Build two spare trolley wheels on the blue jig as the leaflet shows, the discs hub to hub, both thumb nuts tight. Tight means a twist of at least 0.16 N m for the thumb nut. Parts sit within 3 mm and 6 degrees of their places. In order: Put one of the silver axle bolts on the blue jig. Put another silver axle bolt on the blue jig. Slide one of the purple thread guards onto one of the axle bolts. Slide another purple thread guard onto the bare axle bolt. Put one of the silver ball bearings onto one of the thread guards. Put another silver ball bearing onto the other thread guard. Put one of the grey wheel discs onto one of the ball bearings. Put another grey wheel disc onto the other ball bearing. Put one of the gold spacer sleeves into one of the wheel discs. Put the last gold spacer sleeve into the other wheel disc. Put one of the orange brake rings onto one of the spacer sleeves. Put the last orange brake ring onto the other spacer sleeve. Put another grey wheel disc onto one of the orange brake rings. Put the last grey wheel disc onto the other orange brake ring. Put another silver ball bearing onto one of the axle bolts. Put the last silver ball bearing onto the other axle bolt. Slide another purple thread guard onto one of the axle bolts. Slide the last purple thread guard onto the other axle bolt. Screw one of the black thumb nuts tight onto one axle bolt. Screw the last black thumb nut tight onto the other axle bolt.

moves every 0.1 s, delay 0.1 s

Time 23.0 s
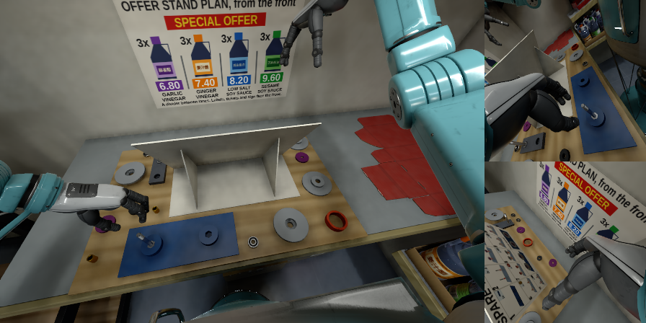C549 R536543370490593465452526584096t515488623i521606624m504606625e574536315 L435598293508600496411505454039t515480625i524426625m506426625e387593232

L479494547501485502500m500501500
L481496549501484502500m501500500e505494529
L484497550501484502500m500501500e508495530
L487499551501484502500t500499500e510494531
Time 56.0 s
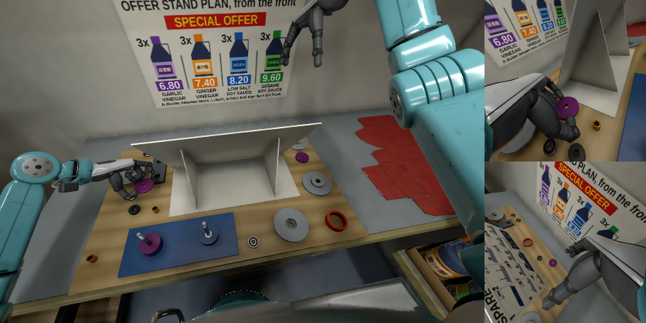C549 R536543370490593465452526584096t515488623i521606624m504606625e574536315 L428613322543589484457505410028t517482607i516423608m506455563e393596241

L530486467500510499500e503505489
L534486471500510498500
L537487474500511498500
L539488476500511499500
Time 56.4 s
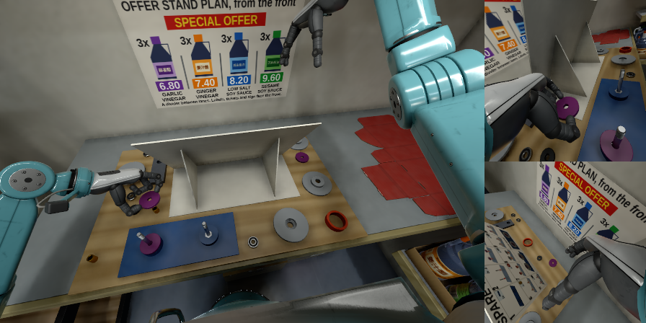C549 R536543370490593465452526584096t515488623i521606624m504606625e574536315 L441608307541589479444506417028t517482607i516423608m506455563e394598236

L540489478500511499500
L541490481501510499500
L542492483501510499500
L544495485500510499500
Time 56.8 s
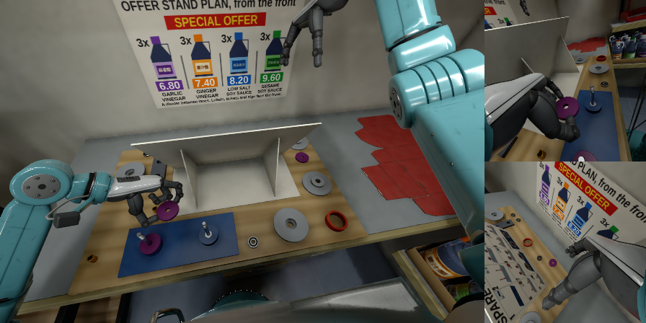C549 R536543370490593465452526584096t515488623i521606624m504606625e574536315 L458603298538589474432508427028t517482607i516423608m506455563e397600238

L543498488500510499500
L534502492e520509510
L522505496500502499500
L510504498
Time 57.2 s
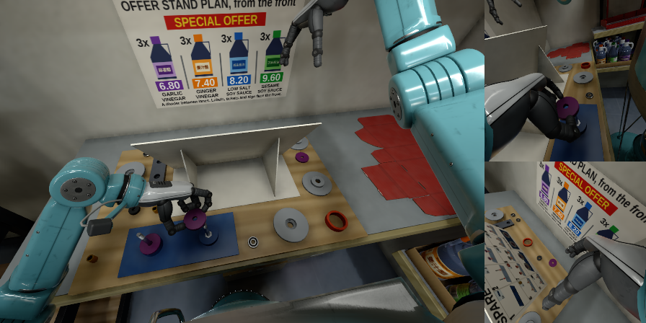C549 R536543370490593465452526584096t515488623i521606624m504606625e574536315 L474602292535588469423508436028t517482607i516423608m506455563e405603244

hold
L500500500
hold
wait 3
L501502501500500501500
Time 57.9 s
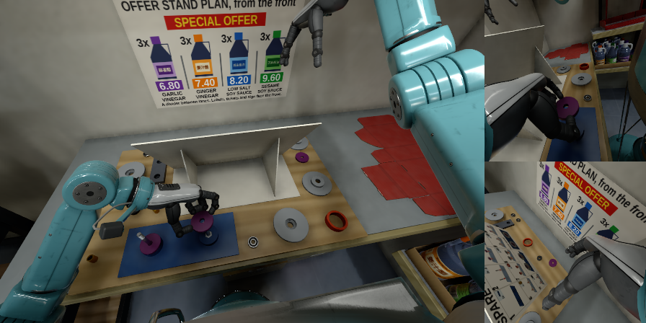C549 R536543370490593465452526584096t515488623i521606624m504606625e574536315 L477603292536588469423509437028t517482607i516423608m506455563e407604244

L501504501500500502500
L501505501
L501506500
L500508499
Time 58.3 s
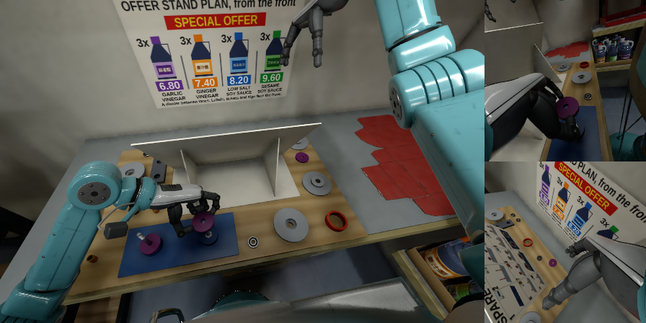C549 R536543370490593465452526584096t515488623i521606624m504606625e574536315 L477605292534589469423507437028t517482607i516423608m506455563e407604245

L500508500
hold
L500501500
hold
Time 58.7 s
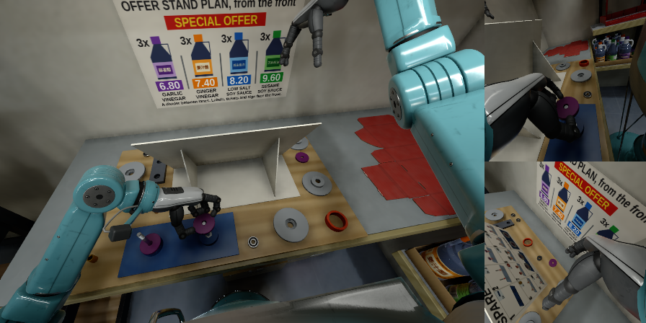C549 R536543370490593465452526584096t515488623i521606624m504606625e574536315 L478607292534589469423507437028t517482607i516423608m506455563e407605243

hold
L500510500
L500520500
L500527500
L500528500
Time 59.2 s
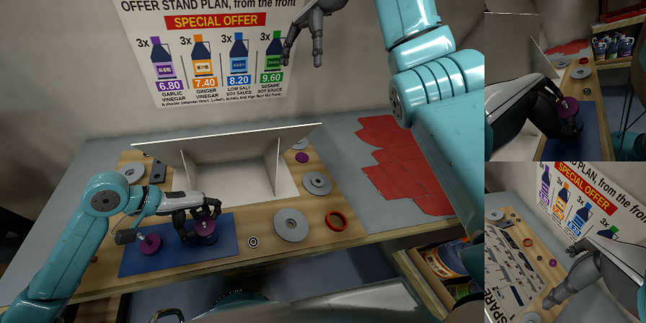C549 R536543370490593465452526584096t515488623i521606624m504606625e574536315 L478613292534589469423507437028t517482607i516423608m506455563e407605241

L500526500
L500521500t500493498i501509497
L500515500t500498499i500503499
L500510500t500501500i500499500
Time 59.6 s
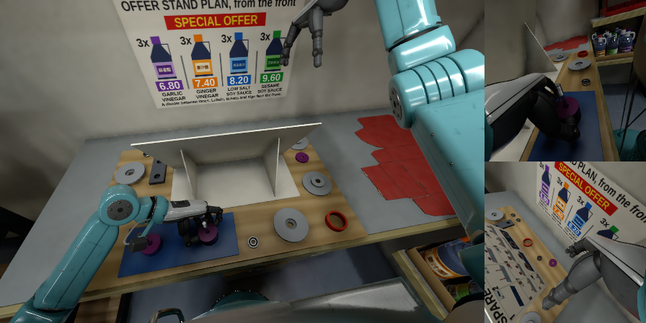C549 R536543370490593465452526584096t515488623i521606624m504606625e574536315 L478623292534589469423507437028t517482607i516423608m506455563e407607236

L500505500
Lt500503501i500498502
Lt499503502i499497503
L500499500t499506507i500496507m500500502
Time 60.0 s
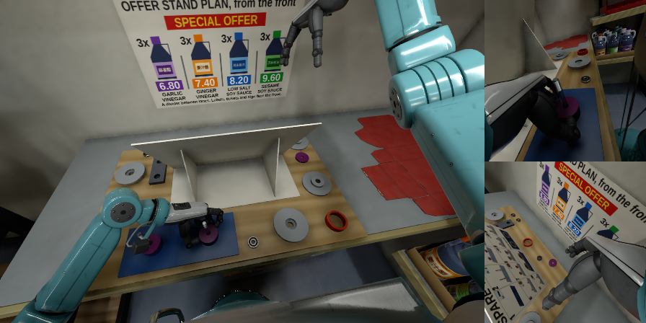C549 R536543370490593465452526584096t515488623i521606624m504606625e574536315 L478625292534589469423508437031t517484607i516421609m506455563e408607234

L500497500t499505506i500496506m500501506
L500494500i500498503m500502507
L500489500m500501507
L500484500m500500506e502499506
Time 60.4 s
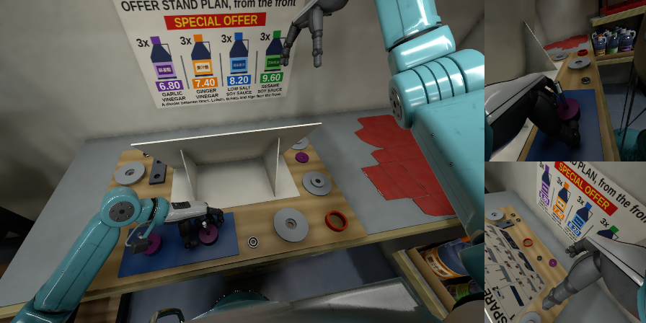C549 R536543370490593465452526584096t515488623i521606624m504606625e574536315 L478623292534589469423507437038t516489614i515417615m506457569e407607235

L499476501
L499469501
L498466503499500500500m500500501
L496467506
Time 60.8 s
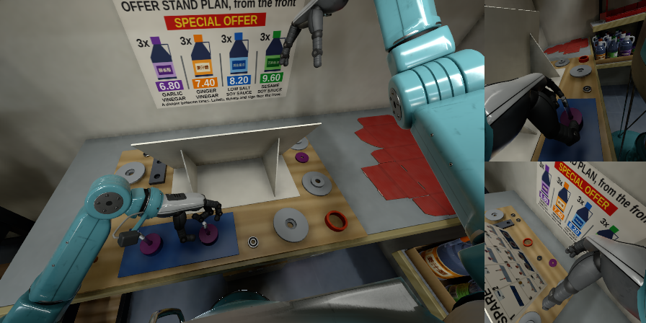C549 R536543370490593465452526584096t515488623i521606624m504606625e574536315 L477612292534589469423507436038t516489614i515417615m506457574e407606239

L493472509
L492480510
L494490508
hold
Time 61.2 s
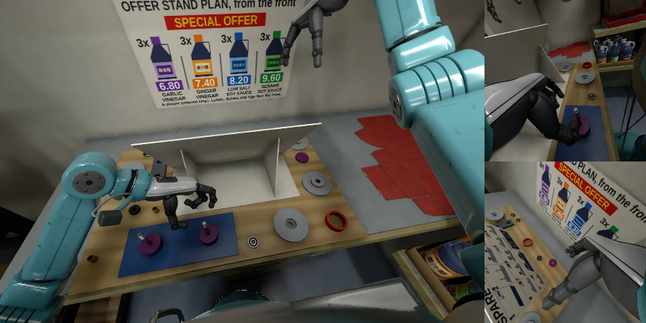C549 R536543370490593465452526584096t515488623i521606624m504606625e574536315 L475602296534589469423507436038t516489614i515417615m506457574e406602248

hold
hold
hold
L487498504500499500500t500498497i500502497
L473497508500498501500t500497500i500503500
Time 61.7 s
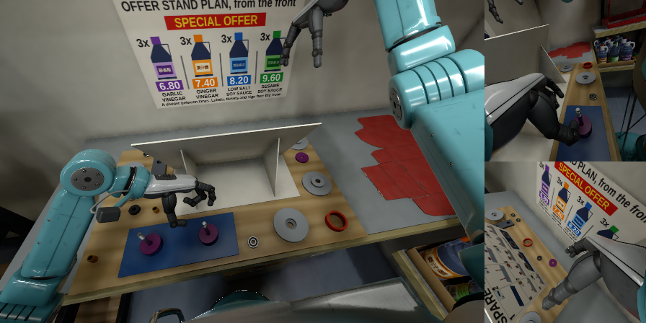C549 R536543370490593465452526584096t515488623i521606624m504606625e574536315 L474601296534589469423507436038t516489614i515417615m506457574e406602249

L460499511499497501500t500498497i500502497e483492493
L453504513499497501500t500498500i500502500e482492490
L450509514499497501500t500495499i501505499m500500498e482492489
L450512515499497501500t501497495i501503495m500500501
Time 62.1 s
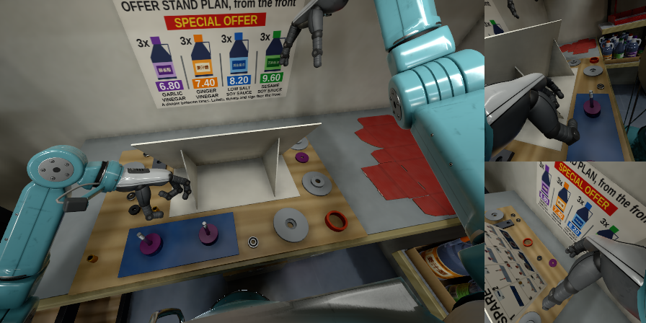C549 R536543370490593465452526584096t515488623i521606624m504606625e574536315 L454602302535589469426505433032t515486612i515421613m506457574e397598245

L450515516499497501500m500500501
L451517517499497501500t500499496i500501496
L453517519499497501500i500500499
L454517521499496502500t500496499i500503499m500500499
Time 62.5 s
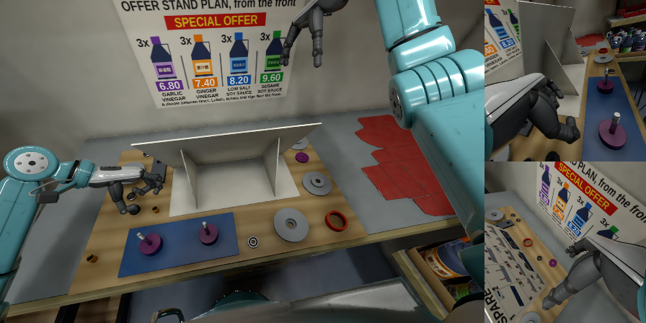C549 R536543370490593465452526584096t515488623i521606624m504606625e574536315 L435608308536588469429504430028t516483607i516423608m506457574e393595243

L455518523499496502500t500499500i500501500m500499500
L456518525499497502500m500499500
L458517528499497501500m500500501
L461515530499496501500
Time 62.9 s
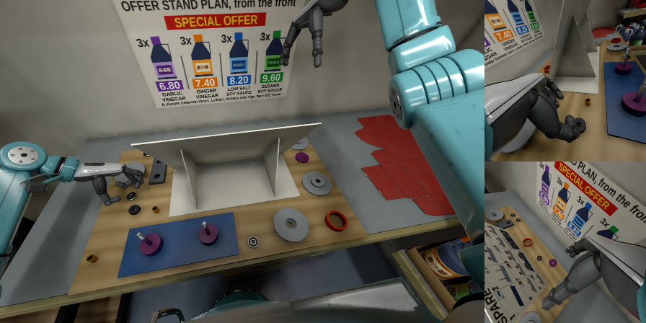C549 R536543370490593465452526584096t515488623i521606624m504606625e574536315 L416616319536588469433502426026t516481607i516425607m506456574e390590248

L470511526
L479507520500498502500
L490504511m500500499
L497501504
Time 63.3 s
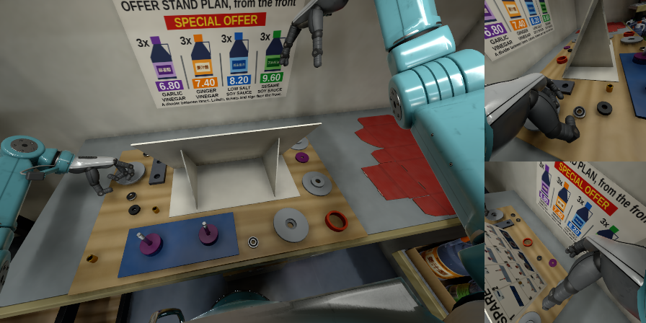C549 R536543370490593465452526584096t515488623i521606624m504606625e574536315 L404620328537588470435501424026t516482607i516425607m506456575e391584259

hold
hold
hold
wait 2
L506504495
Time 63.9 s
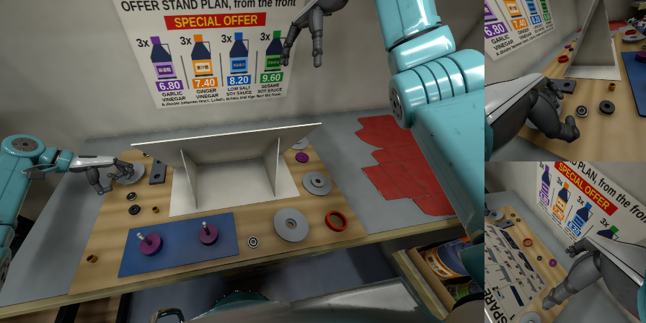C549 R536543370490593465452526584096t515488623i521606624m504606625e574536315 L404620329536588470436500424026t516482607i516425607m506456574e391583260

L512508490
L514514488
L512517490
L509518494
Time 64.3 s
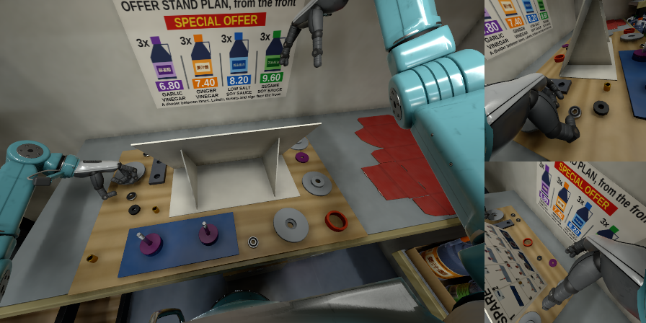C549 R536543370490593465452526584096t515488623i521606624m504606625e574536315 L408623326536589470436500424026t516482607i516425607m506456574e392587256

L505516497
L502513498
L500509499
L500505500
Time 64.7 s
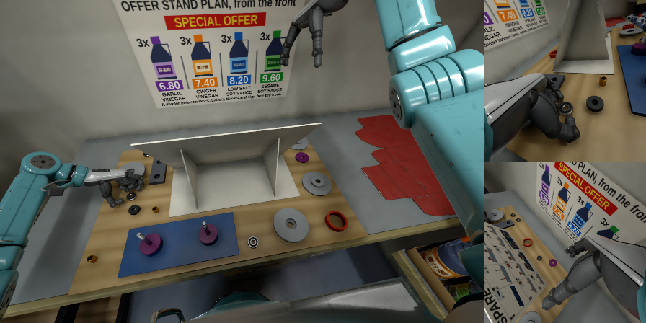C549 R536543370490593465452526584096t515488623i521606624m504606625e574536315 L411630324536588470436500424026t516482607i516425607m506456574e393590253

hold
hold
Lt500497500i500503500
Lt501495500i501505500
hold
